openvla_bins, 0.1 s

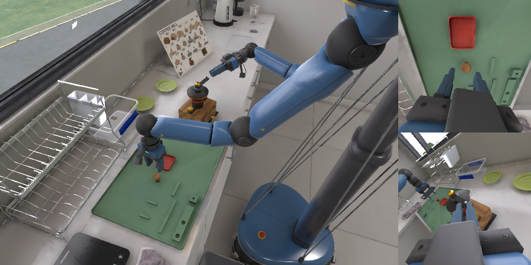R 68 -293 1216, -85 52 -5, -31 -42 85, 11. L -174 130 976, -1 70 72, 85 38 -37, 45. Base. Camera 1737, 1 -70 -71

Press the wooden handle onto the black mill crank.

129 129 129 115 131 128 22 128 135 132 128 130 129 123 128 128 128
